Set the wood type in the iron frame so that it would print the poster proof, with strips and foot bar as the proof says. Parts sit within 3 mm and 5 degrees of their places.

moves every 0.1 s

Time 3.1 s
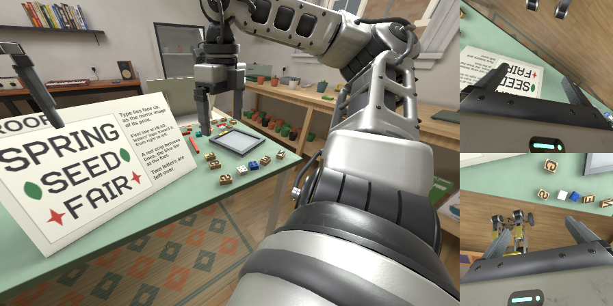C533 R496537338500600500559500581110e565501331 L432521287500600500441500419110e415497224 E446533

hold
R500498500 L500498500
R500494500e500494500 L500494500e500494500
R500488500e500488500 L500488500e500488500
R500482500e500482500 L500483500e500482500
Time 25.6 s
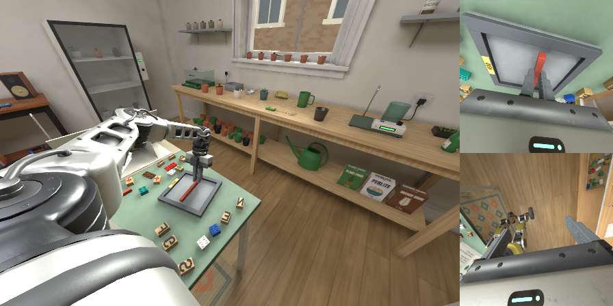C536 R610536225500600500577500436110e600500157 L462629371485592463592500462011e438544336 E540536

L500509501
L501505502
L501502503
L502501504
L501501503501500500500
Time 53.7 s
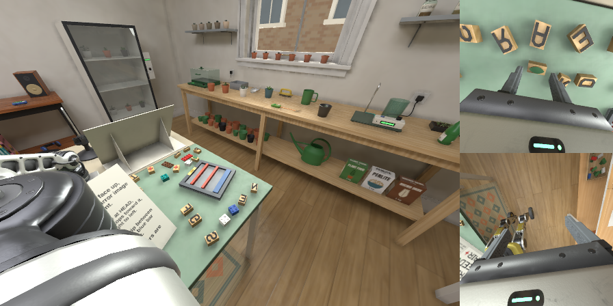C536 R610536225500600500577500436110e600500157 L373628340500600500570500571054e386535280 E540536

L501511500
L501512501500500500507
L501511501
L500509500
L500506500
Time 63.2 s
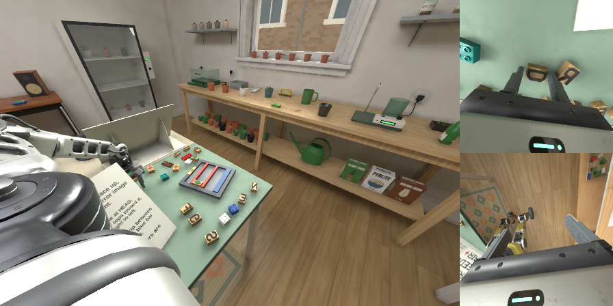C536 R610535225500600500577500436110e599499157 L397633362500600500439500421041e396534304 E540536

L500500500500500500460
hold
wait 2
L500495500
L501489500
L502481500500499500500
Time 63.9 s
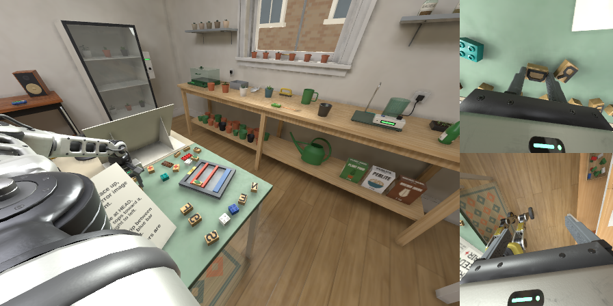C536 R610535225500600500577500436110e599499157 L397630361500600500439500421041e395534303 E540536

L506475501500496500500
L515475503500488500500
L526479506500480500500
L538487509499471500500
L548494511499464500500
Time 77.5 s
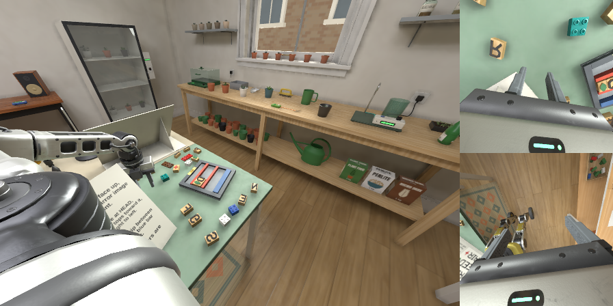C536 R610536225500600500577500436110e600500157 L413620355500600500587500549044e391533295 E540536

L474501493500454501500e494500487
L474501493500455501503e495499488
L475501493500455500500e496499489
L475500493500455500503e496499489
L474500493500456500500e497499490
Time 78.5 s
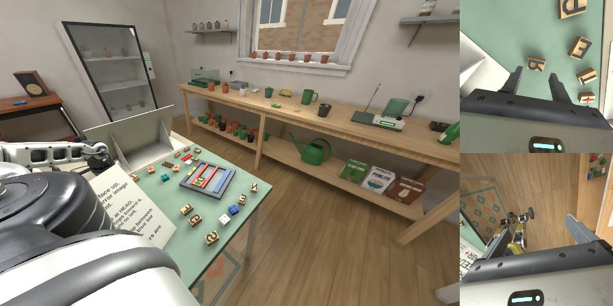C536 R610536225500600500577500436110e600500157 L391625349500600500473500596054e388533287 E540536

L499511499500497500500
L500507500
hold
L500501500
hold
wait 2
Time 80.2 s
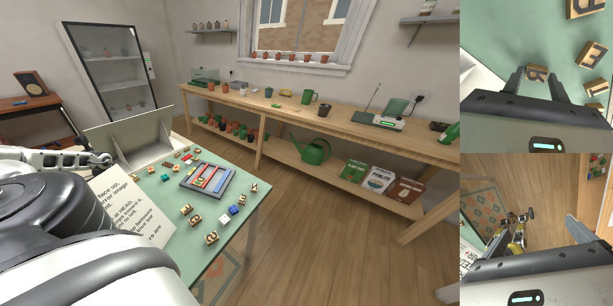C536 R610536225500600500577500436110e600500157 L390634348500600500473500596051e389535291 E540536

hold
L500500500500500500460
L500500500500500500460
L500500500500500500460
L500500500500500500490
L500500500500500500490
L500500500500500500490
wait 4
L500497500
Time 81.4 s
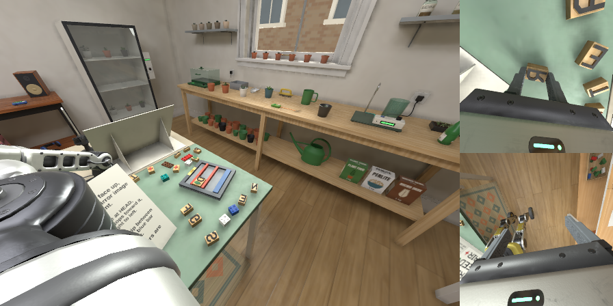C536 R610536225500600500577500436110e600500157 L390634348500600500473500596041e389535291 E540536

L500493500
L500487499
L500482500e496498489
L503478501500503500500
L508477502500506500500
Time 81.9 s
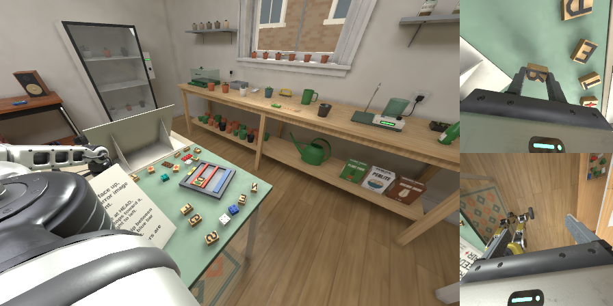C536 R610536225500600500577500436110e600500157 L391626349500600500474500597041e388533287 E540536

L518481505500513500500
L528487508500520500500
L540494511500528500500
L548499513499534500500e507504522
L553500514500537500500e510506525
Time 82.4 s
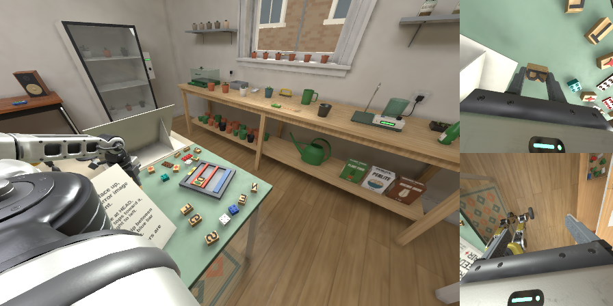C536 R610536225500600500577500436110e600500157 L407621353500600500516500599041e390532292 E540536

L554500515500538500500e512504528
L552500514500538500500e515504530
L552500515500538499500
L552500515500537499500
L552499514500537500500
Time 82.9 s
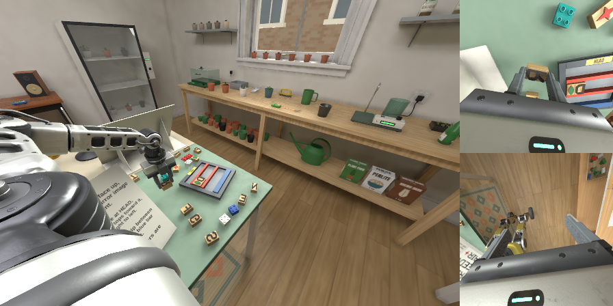C536 R610536225500600500577500436110e600500157 L436621361500600500576500565041e398534308 E540536

L553499514501538500500
L553499515501538499500
L553500514500538500500
L552500513500537500500
L549501513500535500500e536501527
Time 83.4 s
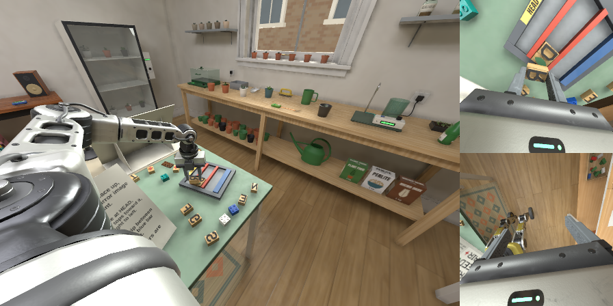C536 R610536225500600500577500436110e600500157 L464620369500600500600500500041e414537325 E540536

L543503512500531500500
L533506509501523500500
L522509505500516499500
L511507503500509499500
L504505502
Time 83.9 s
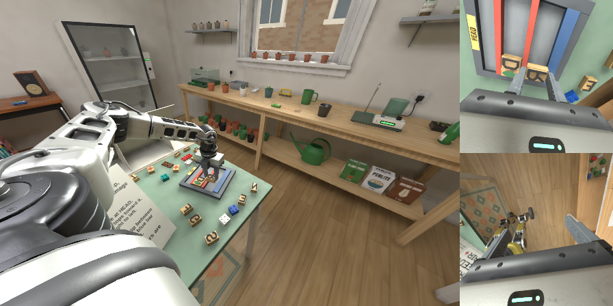C536 R610536225500600500577500436110e600500157 L479624373500600500593500462041e427538333 E540536

L501503500
hold
hold
hold
hold
L500506500
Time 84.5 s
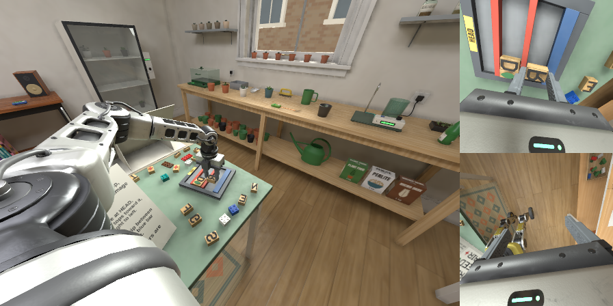C536 R610536225500600500577500436110e600500157 L479624373500600500593500462041e428539333 E540536

L500511501499500501500
L500512501
L500510500
L499509500
L499507500
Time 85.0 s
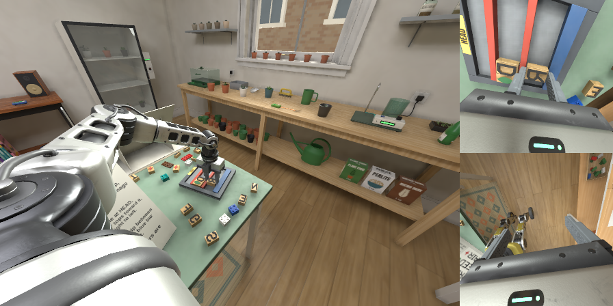C536 R610536225500600500577500436110e600500157 L479630373499600499593500462041e430541334 E540536

L500504500
hold
hold
hold
L500500500500500500514
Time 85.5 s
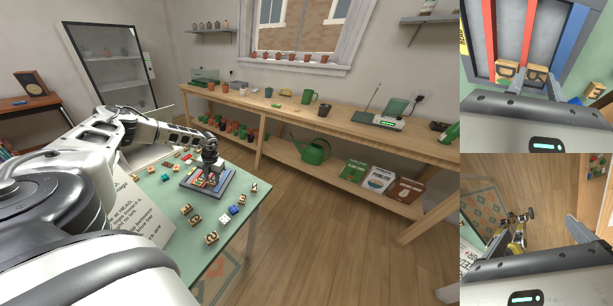C536 R610536225500600500577500436110e600500157 L479631373499600499593500462043e430541334 E540536

L500500500500500500504
L500498500
L500494500
L498488500
L494482499500499500500
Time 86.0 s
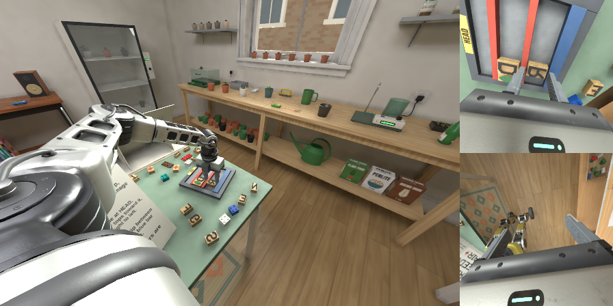C536 R610536225500600500577500436110e600500157 L479627373499600499593500462045e429540333 E540536

L486480498501498500500
L476482498501496499500
L464487498501494499500
L454493498502493499500
L449497497502493499505
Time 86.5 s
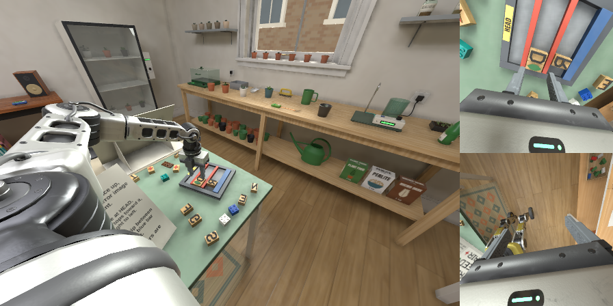C536 R610536225500600500577500436110e600500157 L464620372501600502595500470045e415537326 E540536

L447500496502492500500
L446501497503492500500
L446501497503492500500
L446500497502492499500
L446500497502492499500
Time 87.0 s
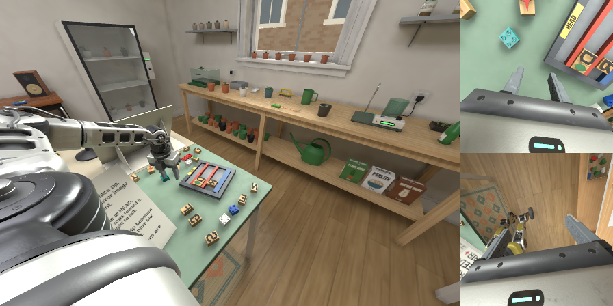C536 R610536225500600500577500436110e600500157 L432620370501600507599500486050e400534311 E540536

L445500496503492500500e482498474
Re500501500 L445500496503492500500e484500475
L446500497502491500500e487499479
L446501497502491500500e490498483
L445501496503492501505e491499483
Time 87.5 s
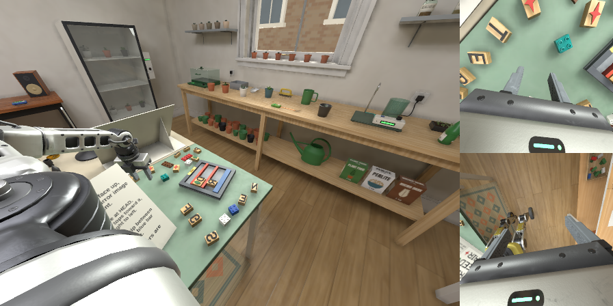C536 R610535225500600500577500436110e600500157 L403620368500599511600500501050e393533299 E540536

L445500497503492501500e492500484
L446500496503492500500e494502488
Re501500500 L448501497503492500500e496504492
L454503497502493501500e499505497
L463507498502495501500
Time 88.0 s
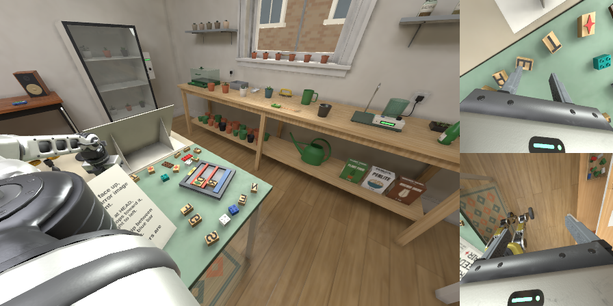C536 R610536225500600500577500436110e600500157 L376622366498599516599500515055e390535294 E540536

L475511499501496501503
L486513500
L494512501500499500497
L498509500
L499505499
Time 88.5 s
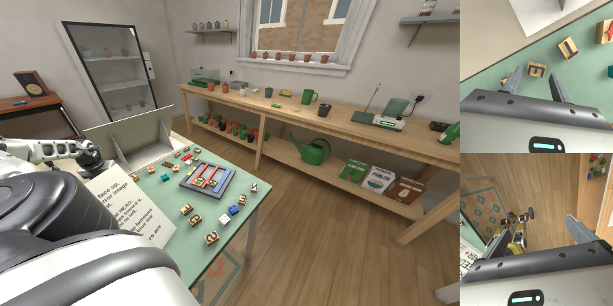C536 R610536225500600500577500436110e600500157 L371627365497599517598500518054e392538297 E540536

L500502500
hold
hold
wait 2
L501506500500500500497
L501512499
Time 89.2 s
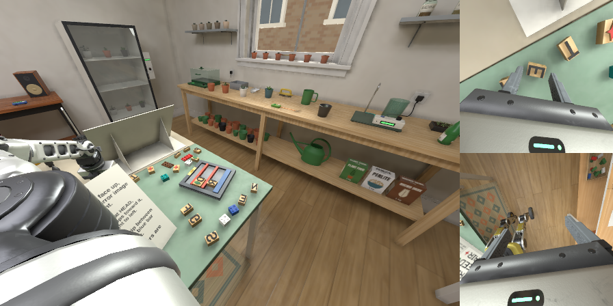C536 R610536225500600500577500436110e600500157 L371629366497599517598500518051e392538297 E540536

L501513500
L500511500
L500508500
L499506500
hold
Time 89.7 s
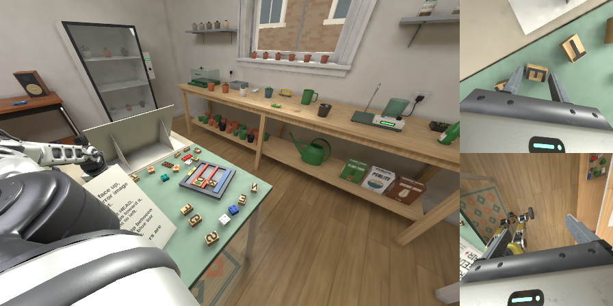C536 R610536225500600500577500436110e600500157 L371634366497599517598500518051e394540300 E540536

hold
hold
L500500500500501500460
L500500500500501500460
L500500500500500500460
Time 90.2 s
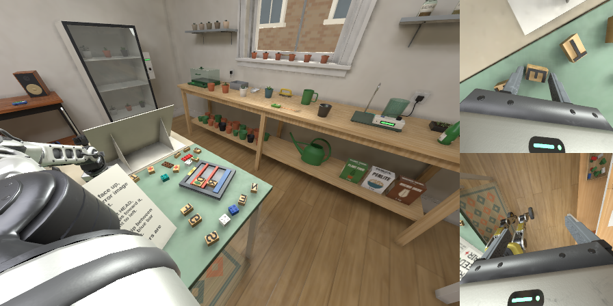C536 R610536225500600500577500436110e600500157 L371634366497599517599500517051e394540300 E540536

hold
hold
L500500500500500500460
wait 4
L501496500
L501491500
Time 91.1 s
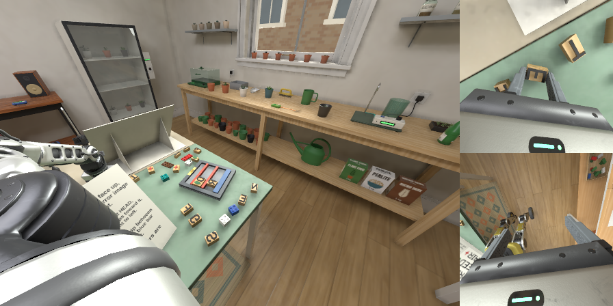C536 R610536225500600500577500436110e600500157 L371633366497599517599500517041e393539300 E540536

L501483499
L503477500
L512475503500502500500e494492487
L521478505500504500500e495493489
L533485507500506500500e497493495
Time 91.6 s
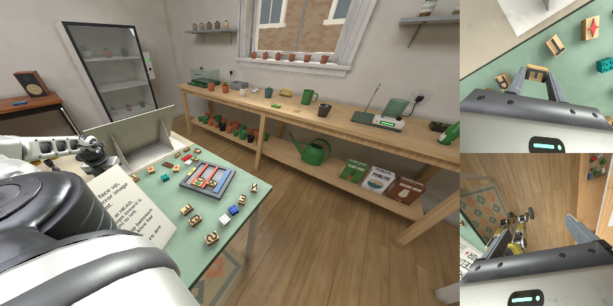C536 R610536225500600500577500436110e600500157 L378622367497598517599500513041e391535294 E540536

L542492508500507500500e500495501
L549496510500508500500e503498507
L552499510500509499500
L554501510500509499500
L553501510500509500500
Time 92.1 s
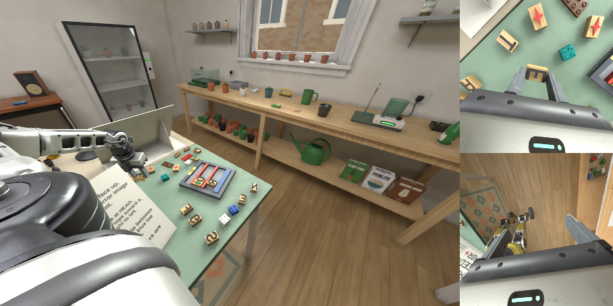C536 R610536225500600500577500436110e600500157 L404620372500598517600500498041e392533298 E540536

L553500511500509500500
L553501510500509500500
L553501510500509499500
L553500510500509499500
L553499510500508500500
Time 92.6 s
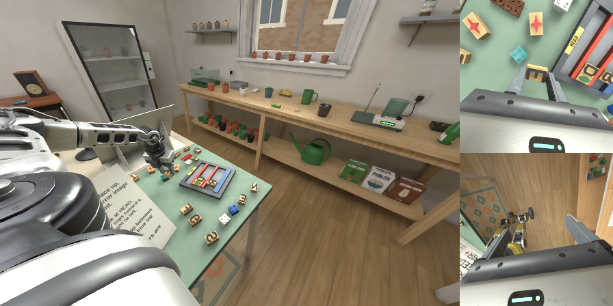C536 R610536225500600500577500436110e600500157 L430620377503598517599500483041e399534310 E540536

L553500510500508500500
L553500510500509500500
L552501510500509500500
L549502509500508500500
L543503509500507500500e527501522
